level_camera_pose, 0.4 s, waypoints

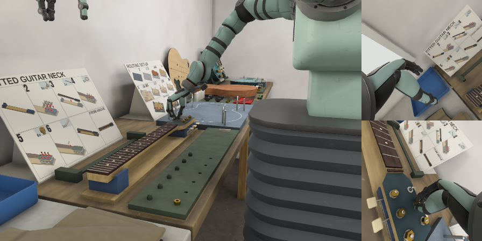R -19 270 1172, 0 100 0, -99 0 -16, 3, tips 12 30 104, 20 44 105, 5 47 105. L -226 -61 632, 0 100 0, 94 0 -34, 70, tips 12 2 105, 18 -80 105, 3 -81 105. Base. Camera 329, 0 24 97, 100 0 0
R495568543500600500401500484003t500500500i500500500m500500500 L443485408500600500594500466070t500500500i500500500m500500500 B500500500

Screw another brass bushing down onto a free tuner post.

R496568543500600500403500524002t501501500i500501500m500500499
